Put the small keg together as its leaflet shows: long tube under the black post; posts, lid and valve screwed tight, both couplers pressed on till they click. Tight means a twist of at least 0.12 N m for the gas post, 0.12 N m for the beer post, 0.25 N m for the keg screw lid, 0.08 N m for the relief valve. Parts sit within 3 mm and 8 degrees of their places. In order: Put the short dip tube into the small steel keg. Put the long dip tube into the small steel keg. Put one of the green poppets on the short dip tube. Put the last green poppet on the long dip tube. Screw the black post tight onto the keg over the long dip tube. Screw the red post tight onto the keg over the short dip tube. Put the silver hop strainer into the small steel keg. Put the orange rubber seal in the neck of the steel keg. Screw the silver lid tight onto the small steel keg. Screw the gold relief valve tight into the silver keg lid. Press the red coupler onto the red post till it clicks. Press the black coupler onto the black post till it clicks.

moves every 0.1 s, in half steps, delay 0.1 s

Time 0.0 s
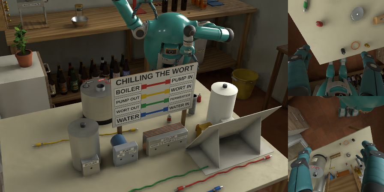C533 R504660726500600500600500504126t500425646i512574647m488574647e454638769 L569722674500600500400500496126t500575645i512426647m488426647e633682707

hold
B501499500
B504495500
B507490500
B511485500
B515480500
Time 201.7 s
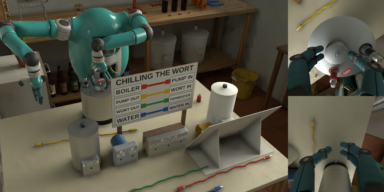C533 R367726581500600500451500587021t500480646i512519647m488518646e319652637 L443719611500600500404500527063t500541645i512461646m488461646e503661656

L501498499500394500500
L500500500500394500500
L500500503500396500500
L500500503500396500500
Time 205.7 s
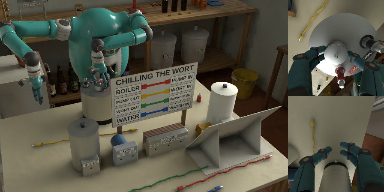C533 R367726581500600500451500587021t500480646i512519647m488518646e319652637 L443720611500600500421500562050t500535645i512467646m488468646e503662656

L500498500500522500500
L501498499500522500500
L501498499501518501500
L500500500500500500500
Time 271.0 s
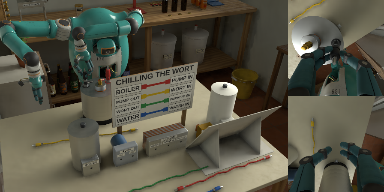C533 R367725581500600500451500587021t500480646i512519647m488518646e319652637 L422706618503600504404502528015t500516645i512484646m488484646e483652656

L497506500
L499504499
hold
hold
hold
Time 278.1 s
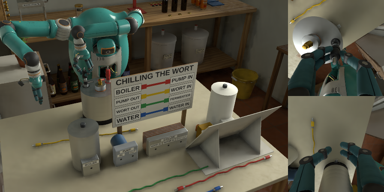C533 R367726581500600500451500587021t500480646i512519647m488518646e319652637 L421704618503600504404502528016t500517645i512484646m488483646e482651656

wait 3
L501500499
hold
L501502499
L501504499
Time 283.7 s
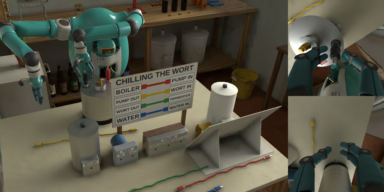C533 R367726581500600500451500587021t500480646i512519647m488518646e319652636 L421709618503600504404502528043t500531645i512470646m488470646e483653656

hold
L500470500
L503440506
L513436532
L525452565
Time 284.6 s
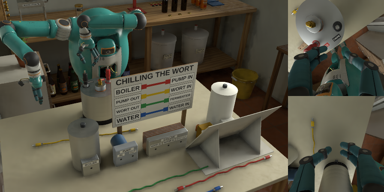C533 R367726581500600500451500587021t500480646i512519647m488518646e319652637 L427696635503600503404502528045t500531645i512470646m488469646e495644658

L587478514501500501500t500519500i500481500m500481500
L603494508t500512500
L609502508500500500500
L609504508500500500500m500498500
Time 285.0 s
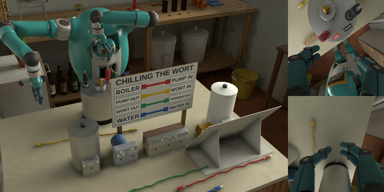C533 R367726581500600500451500587021t500480646i512519647m488518646e319652637 L444692641502600503404501528086t500552645i512449647m488449646e514643662

L607506509500500500500
L607506509500500500500
L606506511
L607506512500500500500e581508566
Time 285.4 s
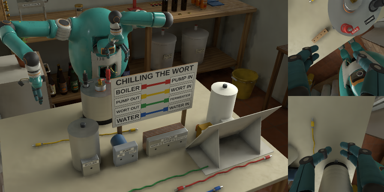C533 R367726581500600500451500587021t500480646i512519647m488518646e319652637 L468693643502600502404501528089t500554645i512448647m488447646e534647672

L608508514499500501500
L610508515
L613510512
L613508510500500500500
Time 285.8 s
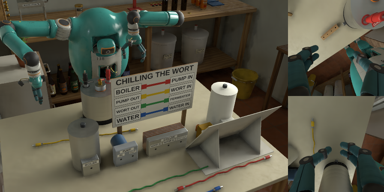C533 R367725581500600500451500587021t500480646i512519647m488518646e319652637 L491695647500600501404500528090t500554645i512447647m488447646e551650688

L610506507
L607504504497500500500
L598504502
L583504504
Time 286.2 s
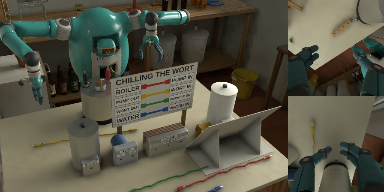C533 R367725581500600500451500587021t500480646i512519647m488518646e319652637 L515696649500600500404500528090t500554645i512447647m488447646e561653705

L551504505
L521504502
hold
hold
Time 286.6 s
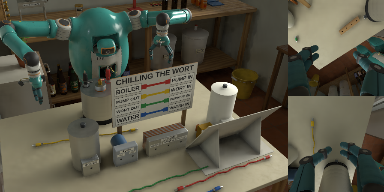C533 R367725581500600500451500587021t500480646i512519647m488518646e319652637 L527697650500600500404500528090t500554645i512447647m488447646e564654713

hold
hold
hold
hold
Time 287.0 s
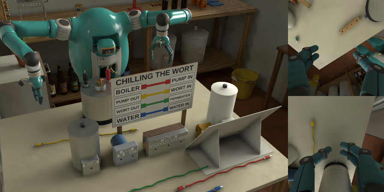C533 R367725581500600500451500587021t500480646i512519647m488518646e319652637 L527697650500600500404500528090t500554645i512447647m488447646e564654713

hold
hold
hold
hold
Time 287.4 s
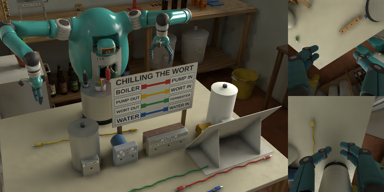C533 R367725581500600500451500587021t500480646i512519647m488518646e319652637 L527697650500600500404500528090t500554645i512447647m488447646e564654713

done
